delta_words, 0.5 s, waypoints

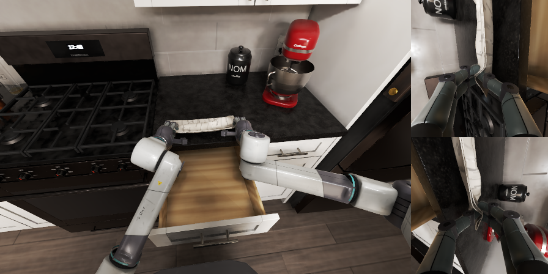R 136 487 526, -3 47 88, -2 -88 47, 0, tips 0 -6 146, 12 5 147, -12 5 148. L -125 487 494, 12 46 88, -7 89 -46, 0, tips 0 4 146, 12 -6 147, -12 -7 147. Camera 1483, 1 73 68, 100 -1 0

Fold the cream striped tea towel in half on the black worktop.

R left 9 up 94 away 65 tipaway 0t500531479i500475486m500473485 L left 7 up 94 away 66t500483491i500513494m500514494
